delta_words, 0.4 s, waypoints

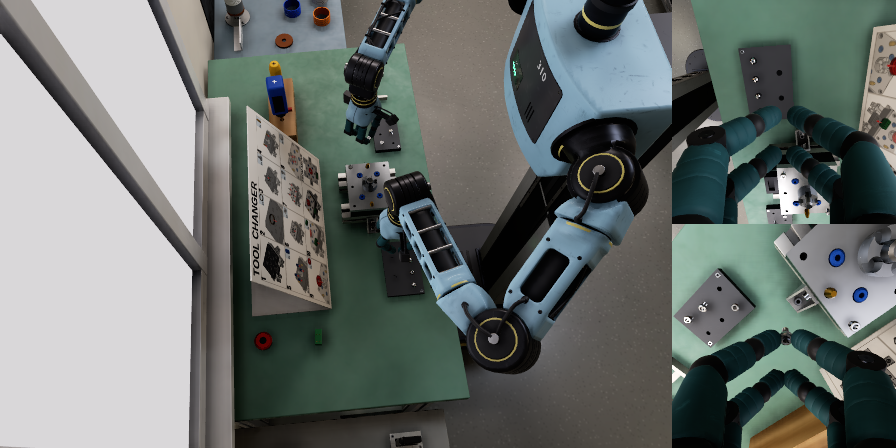R 42 1130 758, 1 100 -2, -57 -1 -82, 6, tips 19 -10 131, 19 13 131, -19 7 131, -19 -6 131. L 107 1073 441, 0 100 -1, -100 0 -1, 3, tips 19 10 131, 19 -10 131, -19 -9 131, -19 10 131. Base. Camera 2106, -2 91 41, 100 2 0

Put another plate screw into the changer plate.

R left 27 down 2 near 67 tipnear 1 close 6t500503499i500494498m500497499r500504498 L right 0 close 1t500500499i500501500m500500500r500500500 B500500500
